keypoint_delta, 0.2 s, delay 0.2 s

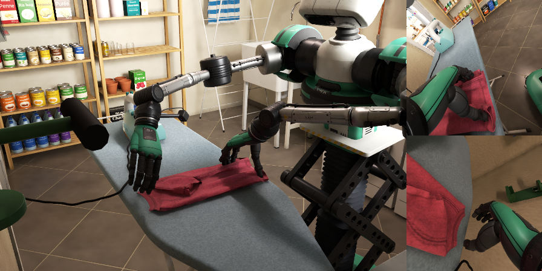R -157 454 798, -30 94 -17, 35 -6 -93, 59, tips 15 10 125, 21 84 125, 4 84 125, -12 85 122, -28 86 109. L 111 493 944, 0 100 3, 65 2 -76, 96, tips 15 9 122, 21 -104 124, 4 -105 125, -13 -106 122, -28 -102 103. Base. Camera 1388, -1 38 92, 100 2 0

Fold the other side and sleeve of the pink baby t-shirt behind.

R499486510518504504508504510t500501500i500499500m500499500r500500500l500499500 L500503500499500504505501497t503498500i500500500m500501500l500499499 B500500500
